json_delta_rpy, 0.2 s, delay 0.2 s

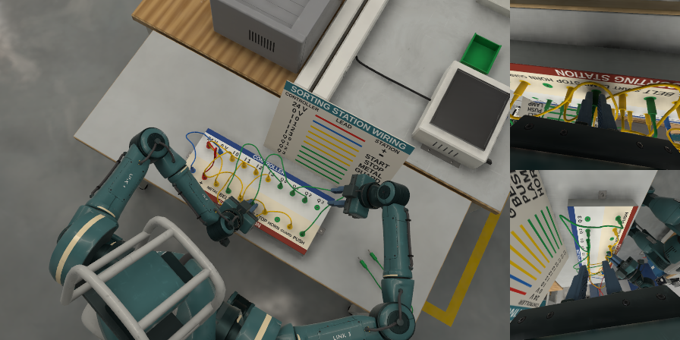R 500 -232 239, -13 56 -82, -97 -22 0, 27. L 398 -21 69, 64 -13 -76, 21 98 0, 11. Base. Camera 127 -173 1511, 25 13 -96, 49 -87 1

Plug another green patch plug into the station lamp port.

{"left": {"grip": 0.00}}
